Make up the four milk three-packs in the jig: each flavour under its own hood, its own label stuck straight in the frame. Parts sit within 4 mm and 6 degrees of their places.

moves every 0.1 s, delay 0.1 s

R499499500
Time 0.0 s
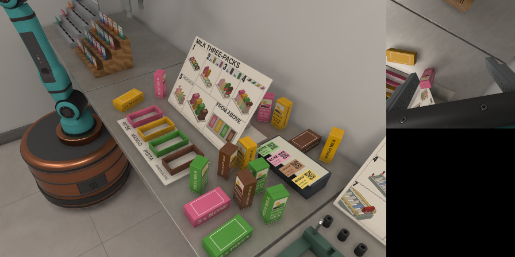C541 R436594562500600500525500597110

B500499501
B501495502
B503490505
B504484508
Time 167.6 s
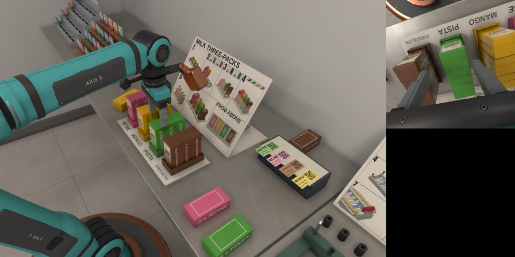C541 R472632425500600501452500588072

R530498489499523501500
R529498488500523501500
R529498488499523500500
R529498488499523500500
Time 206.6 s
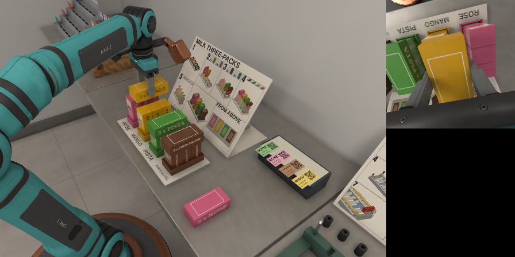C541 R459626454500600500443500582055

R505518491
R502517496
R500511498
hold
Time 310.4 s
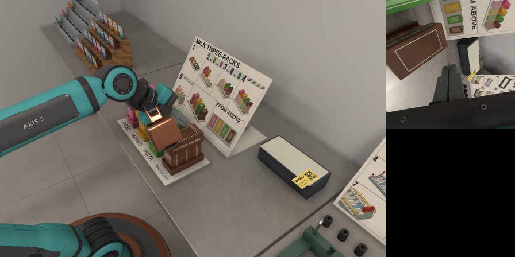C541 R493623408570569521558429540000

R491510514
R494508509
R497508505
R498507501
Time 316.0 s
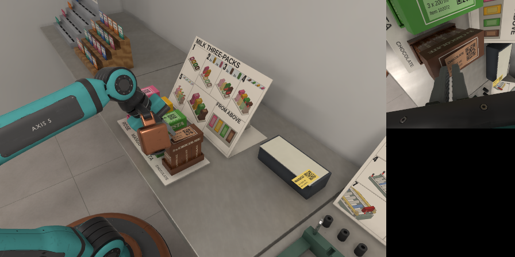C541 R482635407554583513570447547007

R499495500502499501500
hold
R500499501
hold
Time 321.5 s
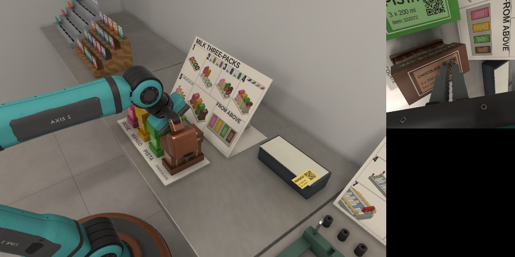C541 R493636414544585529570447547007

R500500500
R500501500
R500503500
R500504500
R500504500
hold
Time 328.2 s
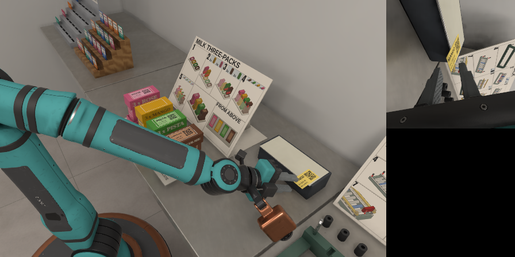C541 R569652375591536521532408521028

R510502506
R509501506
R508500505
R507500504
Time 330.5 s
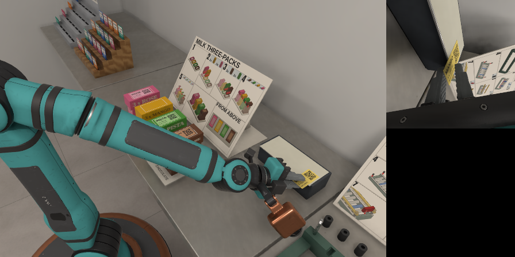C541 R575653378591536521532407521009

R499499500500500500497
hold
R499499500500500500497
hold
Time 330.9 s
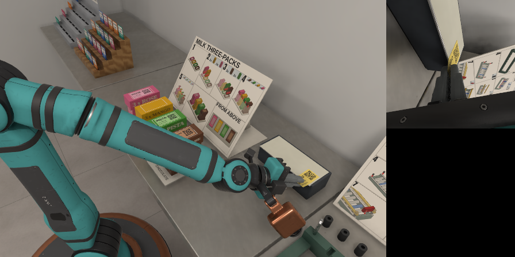C541 R575653379591535521531407521001

hold
hold
R499499500499501502500
R500497501499501503500
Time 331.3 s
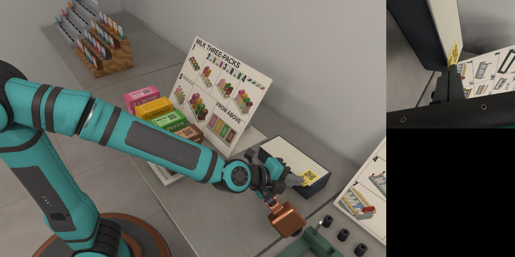C541 R575653379591535521530407521000

R501494501498500504500
R502492502498500504500
R503490503497500504500
R503488503498500504500
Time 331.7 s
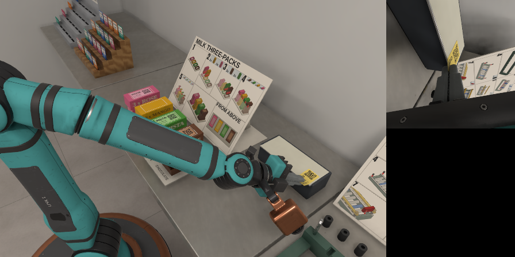C541 R576652379590540520535409524000

R502488503498500504500
R502486503498500503500
R501486502498500503500
R501485502498500503500
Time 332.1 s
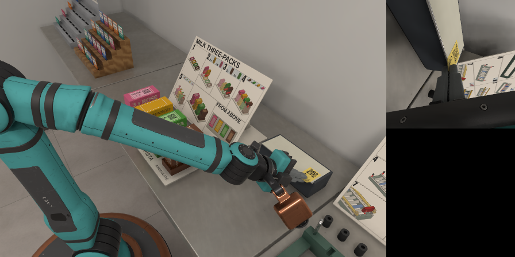C541 R577650380587545518540413528000

R501484502498500503500
R500484501498500503500
R500483501499500503500
R500486501498500504500
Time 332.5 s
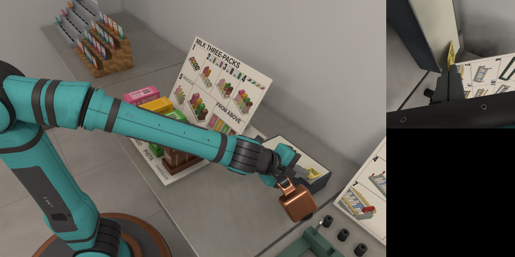C541 R578646380585550516544415530000

R502490503498500504500
R502491502497500504500
R501491501498500504500
R501490501497500504500
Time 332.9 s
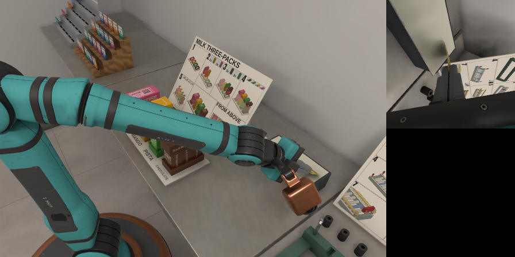C541 R579643381583554515548418533000

R501490501498500503500
R500490501498500502500
R500490501
R500490501
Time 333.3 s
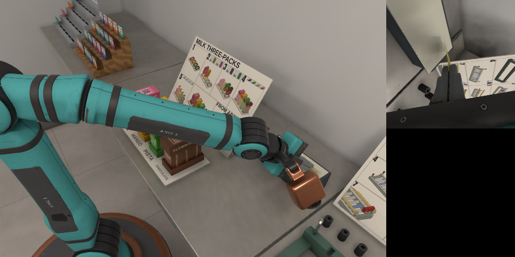C541 R579640381581558513551421535000

R500492501
hold
hold
hold
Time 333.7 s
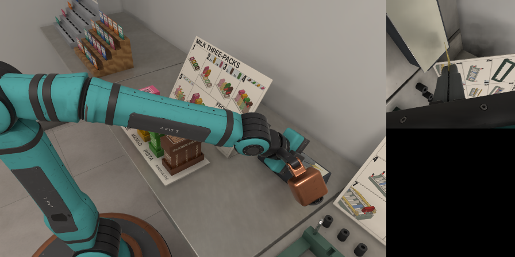C541 R580638381581558513551421535000

R498492500
R497484500
R492476502500500501500
R485473505
R472477510499500501500
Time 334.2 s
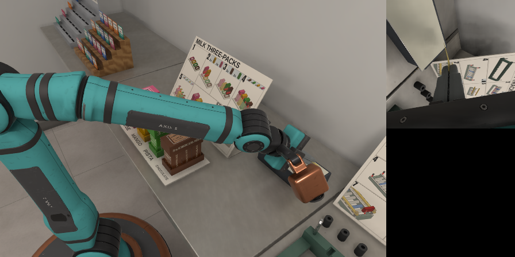C541 R579634382581558513551421535000

R462482515499500501500
R454487518499500502500
R451491520499500502500
R450492519498500502500
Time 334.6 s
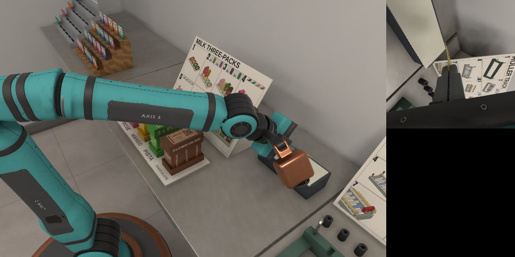C541 R568628386580559513552422535000

R449492519498500502500
R449491518498500503500
R449491517
R449491517499500503500
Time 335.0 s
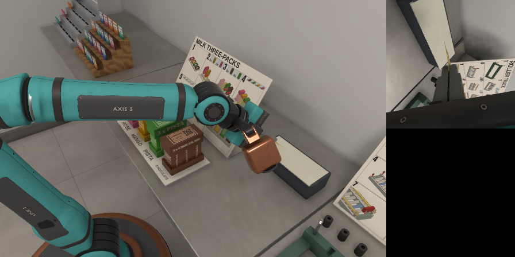C541 R551625392578561511554424537000

R449490517
R449490518499499503500
R449490518
R449492519499499503500
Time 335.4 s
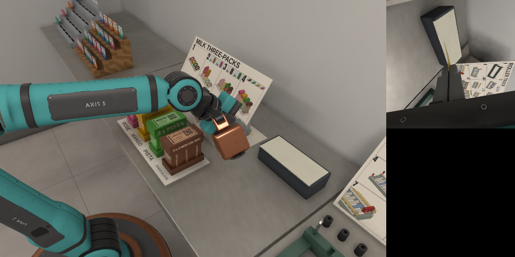C541 R534622398577563510556426538000

R449492520499500503500
R450492522
R452493523499499502500
R455495526499499502500
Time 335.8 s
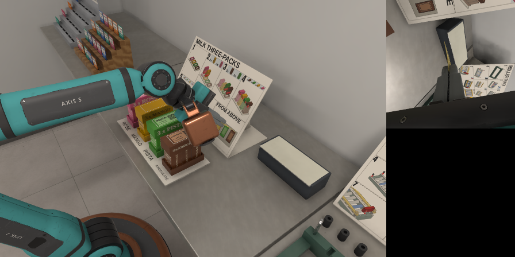C541 R517620405575565509558428539000

R458498529499499502500
R460499532499499503500
R462500534
R462500535
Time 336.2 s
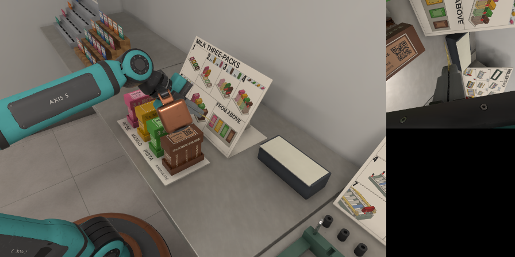C541 R503618413574566508559429540000

R463501537499499502500
R462502537
R461503538499500502500
R459503538499500502500
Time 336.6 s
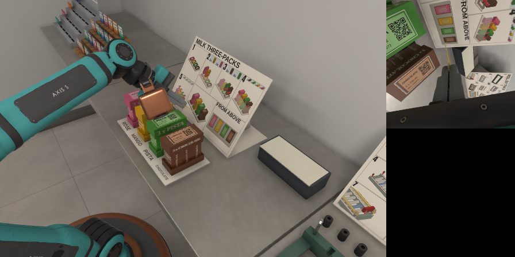C541 R490618425574567507560431540000

R459503537
R461503536499499503500
R464504535
R469505532
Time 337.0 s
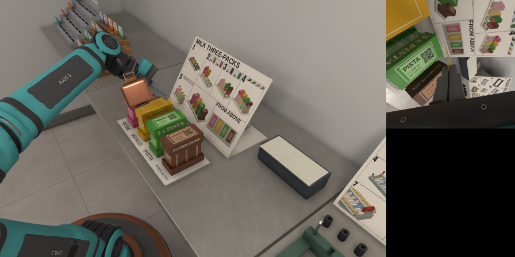C541 R477619437573568506560432541000

R473508530
R478510526
R483512523
R487511518
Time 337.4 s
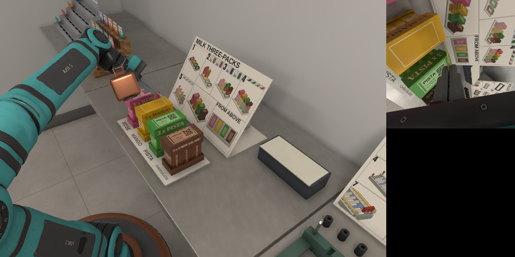C541 R467622447572569507561433541000

R491510514
R494508509
R497508504
R497507501
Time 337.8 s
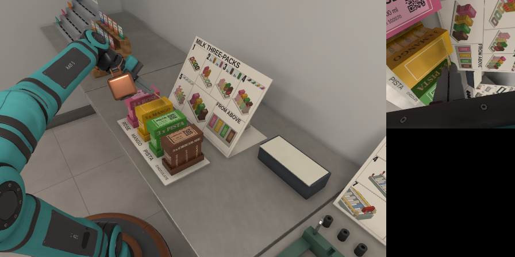C541 R464625452572569507561433541000

R497506498
R495505497
R495505497
R495505497
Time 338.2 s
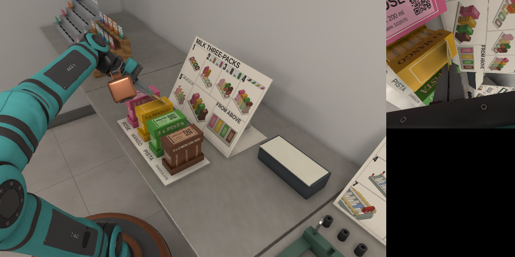C541 R463628452571570507561433541000

R495504497
R496504497
R496504497
R497504498
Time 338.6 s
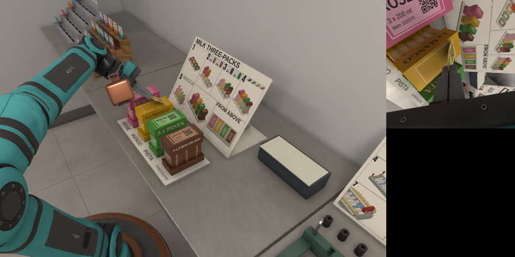C541 R462629451571570507561433541000

R497504498
R497503498
hold
hold
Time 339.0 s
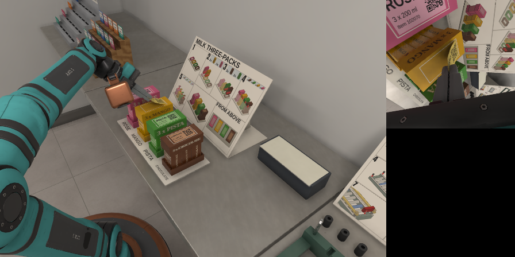C541 R461631450571570507561433542000

hold
R499499499500500501500
R499500498499499501500
R498502497499499502500
R498504497498499502500
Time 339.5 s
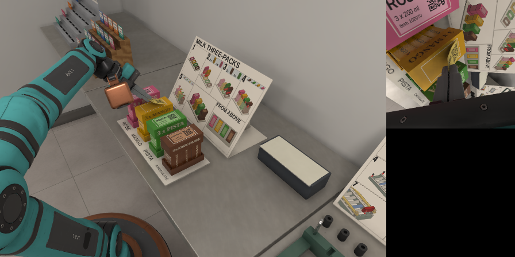C541 R461631450571570507562434542000

R498505498498500503500
R498505499497500504500
R498505499497500504500
R498504499497500504500
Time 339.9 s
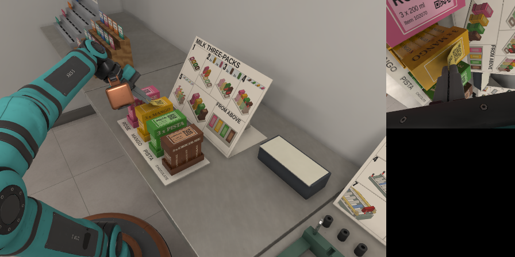C541 R460633449569573505564437544000

R499503499497500504500
R499502500497500504500
R499501500498500504500
R499501500498500503500
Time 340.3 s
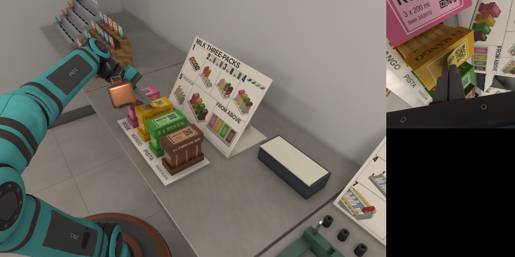C541 R460634449565576503567441546000

hold
R499500500499500501500
hold
hold
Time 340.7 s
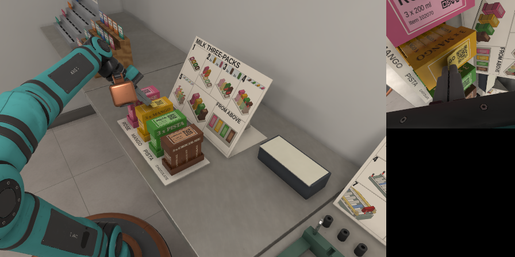C541 R460635449563578501568444547000

R499499500500500500514
R499499500500500500508
hold
hold
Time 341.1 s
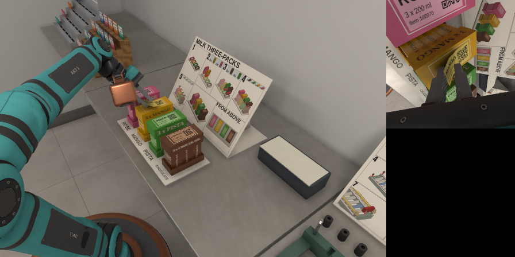C541 R460635449563578501568444547011

hold
hold
R498499498
R496498497500500501500
R495498496
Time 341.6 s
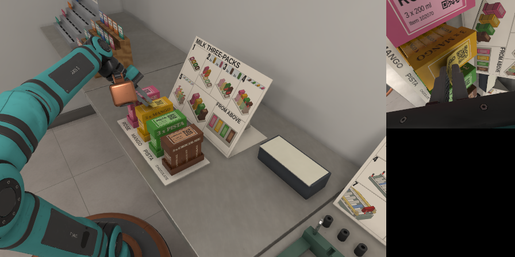C541 R460635449563578501568444547007

R494498496499500501500
R494499496499500501500
R493499495499500501500
R492499495499500501500
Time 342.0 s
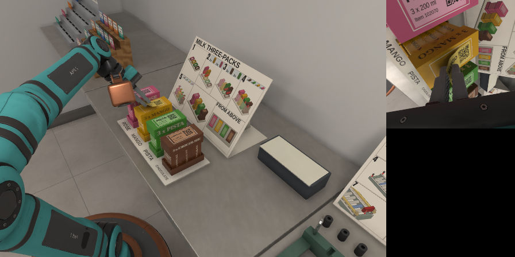C541 R459635448562579501569446548007

R491498494
R491498495500500501500
R492497495
R493496496502499502500
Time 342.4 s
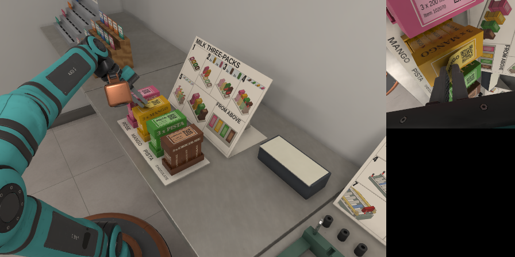C541 R456634447561579500569446548007

R495495497502498503500
R497495497503497503500
R498495498503497502500
R499496499503498501500
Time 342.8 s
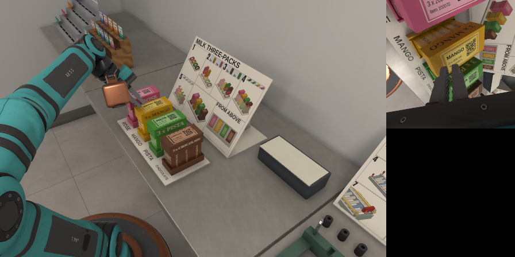C541 R455633445559581503570447548007

hold
R499499500
hold
hold
hold
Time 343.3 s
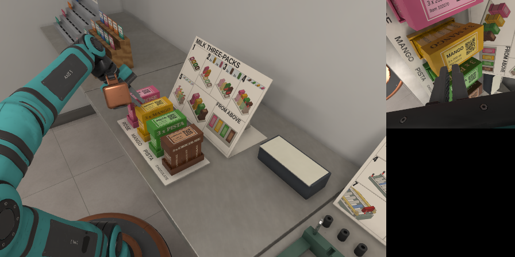C541 R454633445558581506570447548007

hold
hold
R500500500
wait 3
R502499502501499501500
R506499504502498502500
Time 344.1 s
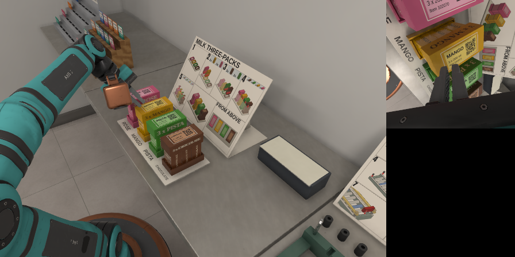C541 R455633445558581506570447548007

R511500507504497503500
R513500508505496503500
R516500511506496504500
R518500512507495504500
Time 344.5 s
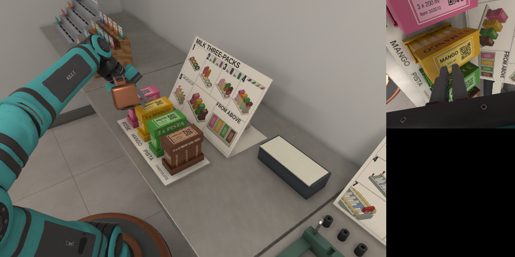C541 R458633448554583512570447548007

R519499513507495504500
R519499512507495504500
R518499511507495504500
R517500511506496504500
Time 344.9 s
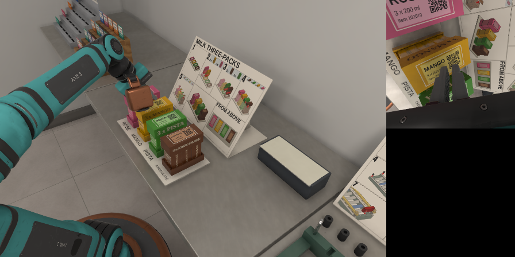C541 R465633452549585521570448548007

R515500510506496503500
R512501509505497502500
R510503507
R507504505502499501500
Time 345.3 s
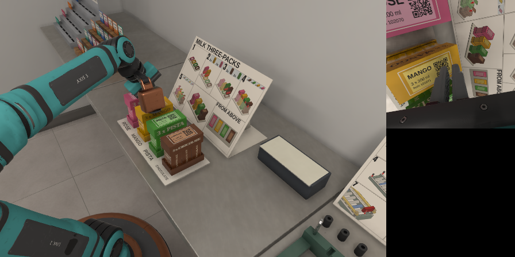C541 R470634455544585529570447548007

R505505504
R504505504
hold
hold
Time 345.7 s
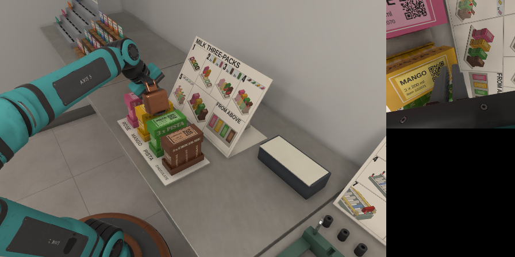C541 R472636457544585530570447548007

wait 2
R499500499
R499502500
R499503500
R500504500
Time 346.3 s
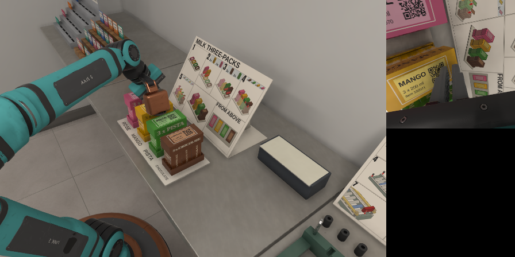C541 R472636457544585530570447548007

R500504500
R500504500
hold
R500503500
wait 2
R500498500
R500496500
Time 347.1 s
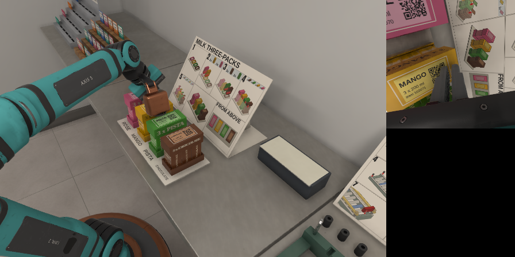C541 R472637457544585530570447548006

R496495496
R490494492
R485496489
R484499490
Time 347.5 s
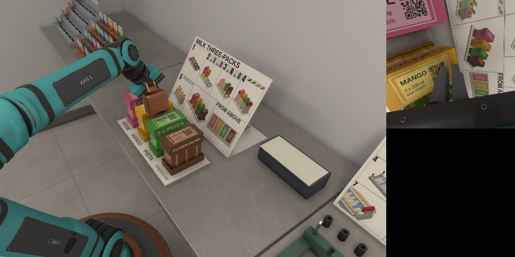C541 R471636456544585530570447548007

R488502493
R493503496
hold
hold
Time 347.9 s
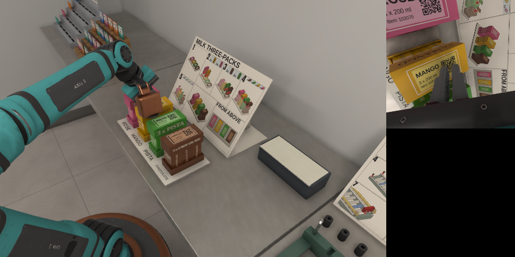C541 R467636453544585530570447548007

R499500500
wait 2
R499500500
R499501500
R499503500
R500503500
